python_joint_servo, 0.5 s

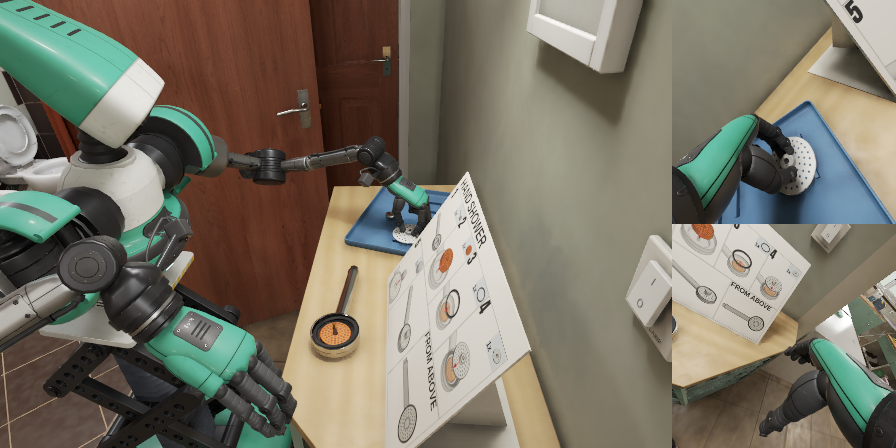R joints 108 103 -76 141 -100 81 -133, 376 -329 192, 0 0 -100, 99 -14 0, 96, tips 15 -12 123, 21 106 124, 4 106 125, -13 107 122, -28 104 102. L joints 45 48 -28 97 52 -72 10, 589 277 30, -1 0 -100, -97 26 1, 16, tips 15 -27 124, 24 -56 125, 6 -59 125, -9 -40 59, -21 -40 54. Torso joints 230. Base. Camera 558 -614 611, -15 83 -53, 99 13 -8
right.servo_j([1.884, 1.792, -1.333, 2.465, -1.750, 1.405, -2.324])
right.gripper.move(0.096)
right.move_thumb(0.015, -0.012, 0.123)
right.move_index(0.021, 0.106, 0.124)
right.move_middle(0.004, 0.106, 0.125)
right.move_ring(-0.013, 0.107, 0.122)
right.move_little(-0.028, 0.104, 0.102)
left.servo_j([0.790, 0.835, -0.490, 1.686, 0.908, -1.261, 0.171])
left.gripper.move(0.016)
left.move_thumb(0.015, -0.027, 0.124)
left.move_index(0.024, -0.056, 0.125)
left.move_middle(0.006, -0.059, 0.125)
left.move_ring(-0.009, -0.040, 0.059)
left.move_little(-0.021, -0.040, 0.054)
torso.move(0.230)
base.move(0.000, 0.000, 0.000)

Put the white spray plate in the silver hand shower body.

right.servo_j([1.884, 1.793, -1.332, 2.465, -1.749, 1.405, -2.325])
left.servo_j([0.834, 0.837, -0.481, 1.716, 0.930, -1.327, 0.184])
left.gripper.move(0.001)
left.move_thumb(0.016, -0.038, 0.122)
left.move_index(0.023, -0.051, 0.123)
left.move_middle(0.006, -0.054, 0.123)
left.move_ring(-0.010, -0.042, 0.056)
left.move_little(-0.021, -0.041, 0.051)
